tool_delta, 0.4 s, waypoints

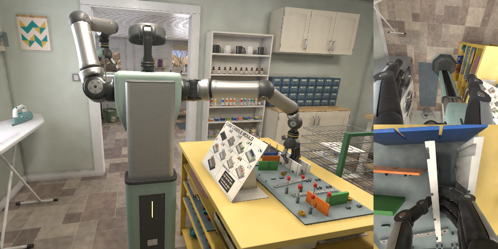R 621 538 1214, 1 100 0, 97 -1 24, 7, tips 0 -14 145, 23 11 147, 0 11 147, -23 11 147. L -521 67 1478, 0 100 0, 97 0 23, 126, tips 0 76 145, 23 -74 147, 0 -74 147, -23 -74 147. Base. Camera 1432, 1 26 96, 100 -3 0

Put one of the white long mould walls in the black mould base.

R507496406500500489493t500511496i500494498m500494498r500495498 L500500500500500500500 B500500500
